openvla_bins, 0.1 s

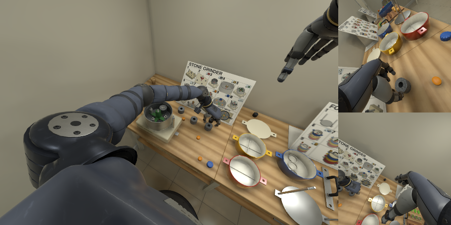R 319 -123 342, 0 62 78, 64 -60 48, 96, tips 15 -12 123, 21 106 124, 4 106 125, -13 107 122, -28 104 102. L 253 64 771, 0 62 78, -90 -34 28, 33, tips 15 -14 124, 15 -80 125, 6 -43 74, -10 -40 66, -21 -40 59. Base. Head 40 52. Camera 709, 0 -62 -78

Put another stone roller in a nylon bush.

128 128 128 128 128 128 255 128 128 128 128 128 128 128 128 128 128 128 128 128 128 128 128 129 129 128 128 128 96 128 128 128 128 128 128 128 128 128 128 128 128 128 128 128 128 128 128 128 128
